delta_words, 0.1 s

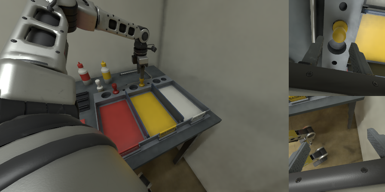R 354 182 53, -25 84 49, 89 0 45, 110. L -24 296 528, -4 100 6, 33 7 -94, 50. Base. Head 42 42. Camera 1236, 0 67 74, 100 0 0

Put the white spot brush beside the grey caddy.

R right 0 L left 20 up 24 near 1 ccw 1 tipright 1 B500500500
